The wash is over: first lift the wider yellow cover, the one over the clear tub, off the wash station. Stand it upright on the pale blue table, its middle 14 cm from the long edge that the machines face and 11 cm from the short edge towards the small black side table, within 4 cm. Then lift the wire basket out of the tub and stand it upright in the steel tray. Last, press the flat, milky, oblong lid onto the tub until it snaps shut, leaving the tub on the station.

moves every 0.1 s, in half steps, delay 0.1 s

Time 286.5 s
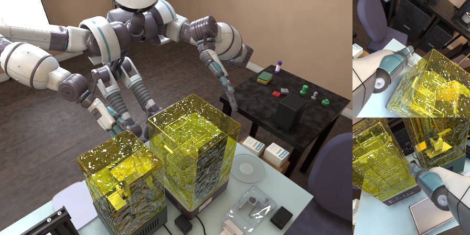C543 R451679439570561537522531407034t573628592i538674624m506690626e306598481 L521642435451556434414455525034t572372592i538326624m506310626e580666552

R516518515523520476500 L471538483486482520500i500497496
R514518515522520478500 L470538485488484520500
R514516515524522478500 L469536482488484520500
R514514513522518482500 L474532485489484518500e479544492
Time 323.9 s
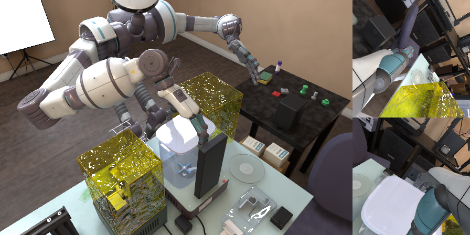C543 R505654405503600497569496428119t522475645i530638649m505638650e379646423 L568661513453526415418451530035t572372591i538323620m506311625e575676675

hold
Rt499503501i500496501m501497501
R500508500t498508503i499493503m501495502
R500514500t498513504i499490504m501493502
R500518500
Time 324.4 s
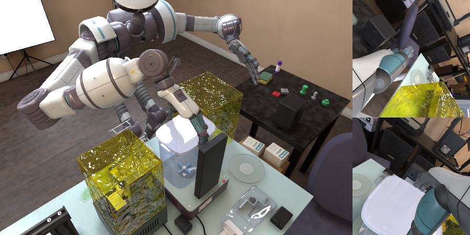C543 R505654405503600497569496428119t522476646i530638649m506638650e379646423 L568661513453526415418451530035t572372591i538323620m506311625e575676675

R500522498t499513504i500488504m500491502
R501526496
R501530496t500514505m500492502
R500530498
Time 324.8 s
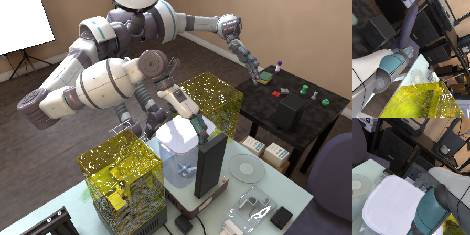C543 R505655405504600497569495428119t521477646i529639649m506639650e379647423 L568661514453526415418451530035t572372591i538323620m506311625e575676675

hold
hold
hold
R500516498t500507502i500494502m500496501
R498508498t501500500i500499500m500499500
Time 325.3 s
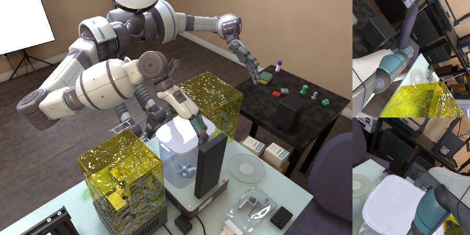C543 R505656405505600496569494428119t521477646i529639648m506639650e378647423 L568661514453526415418451530035t572372591i538323620m506311625e575676675

R498502498t500499500i500501500m500501500
R498496500t500499499m500501499
R500492500t499499499i500500499
R500488500t498499499i500500499m500501499
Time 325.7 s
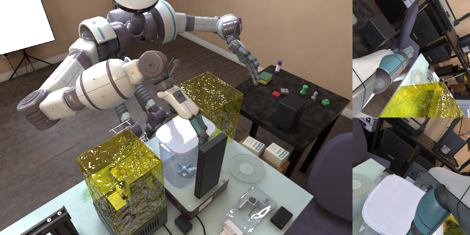C543 R505655405504600497569495428119t521475646i530641648m506641649e378647423 L568661513453526415418451530035t572372591i538323620m506311625e575676675

R500476502t500495496i500504496m500504496
R498460502t501495497m500504497
R492440509t497498498m500504497e506470499
R483428517t500501500m500501499e504460501
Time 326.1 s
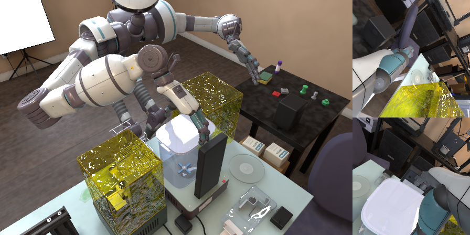C543 R505649406503600497569496428119t521471643i530644644m506644646e380645423 L568661513453526415418451530035t572372591i538323620m506311625e575676675

R464418532
R446420543
R428432550t501500500i500499501
R417446554
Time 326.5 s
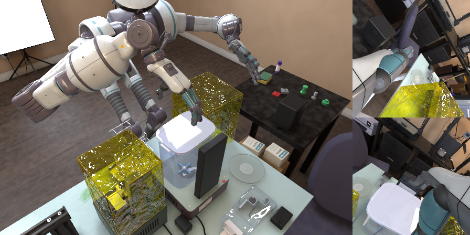C543 R496633413504600497569495428119t521472643i530645644m506645645e378638424 L568661513453526415418451530035t572372591i538323620m506311625e575676675

R413458556e436480517
R413464554
R429472546
R447482533
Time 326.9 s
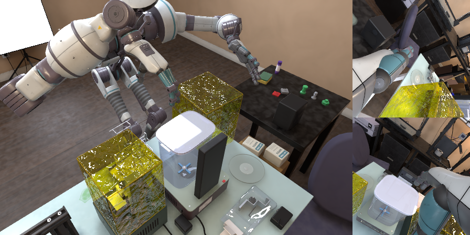C543 R479624424504600496569495428119t521472643i530644645m506645645e365634427 L568661513453526415418451530035t572372591i538323620m506311625e575675675

R475492516
R491498505 L502502498
hold
hold
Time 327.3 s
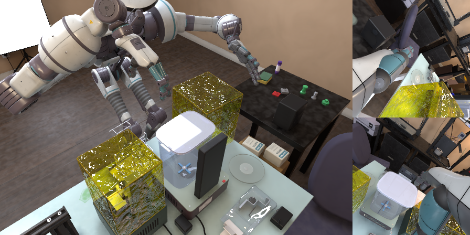C543 R474623427504600497569495428119t521472643i530644645m506645645e360634429 L568662513453526415418451530035t572372591i538323620m506311625e575675675

hold
hold
hold
hold
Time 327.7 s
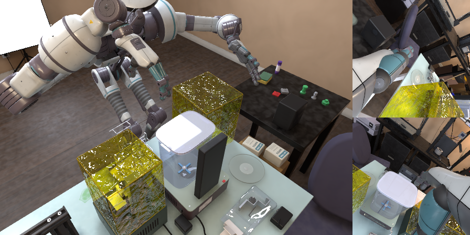C543 R474623427503600497569496428119t521472643i530644645m506645645e360634429 L568662513453526415418451530035t572372591i538323620m506311625e575675675

hold
hold
hold
hold
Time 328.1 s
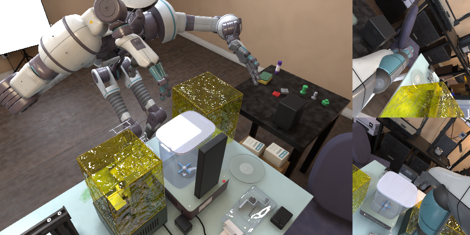C543 R474623427503600497569496428119t521472643i530644645m506645645e360634429 L568662513453526415418451530035t572372591i538323620m506311625e575675675

done
